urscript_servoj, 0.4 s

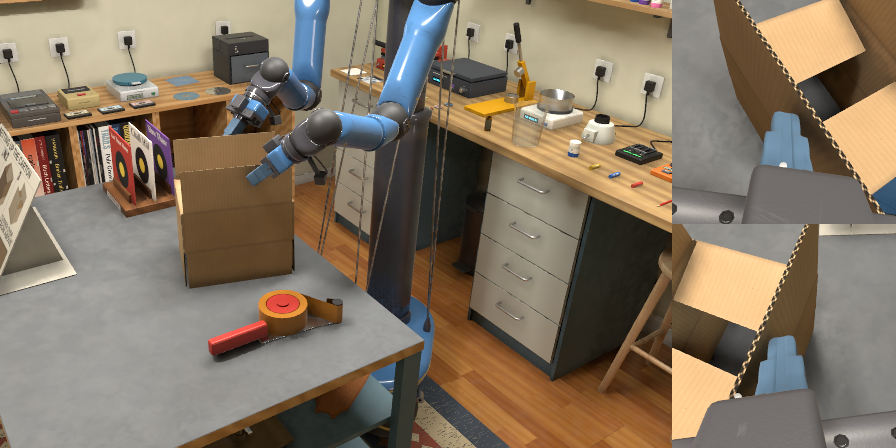R joints -27 5 119 -22 -81 24, 560 -59 280, 74 -3 -67, -3 -100 1, 0. L joints 10 32 80 48 -97 -68, 659 155 281, 26 -70 -67, -94 -34 0, 0. Torso joints 830. Base. Camera 1603 1209 931, -67 -57 -48, -66 75 3
servoj([-0.4775, 0.0918, 2.0754, -0.3811, -1.4090, 0.4138]) # right
rq_move(255) # right
servoj([0.1796, 0.5512, 1.3900, 0.8304, -1.6941, -1.1869]) # left
rq_move(255) # left
set_torso([0.830])
set_base([0.000, 0.000, 0.0000])

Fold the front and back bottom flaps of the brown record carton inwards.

servoj([-0.5591, 0.1917, 1.8521, -0.4436, -1.3264, 0.5426]) # right
servoj([0.0909, 0.4335, 1.4940, 0.8031, -1.6270, -1.1404]) # left
set_base([0.000, 0.000, 0.0002])
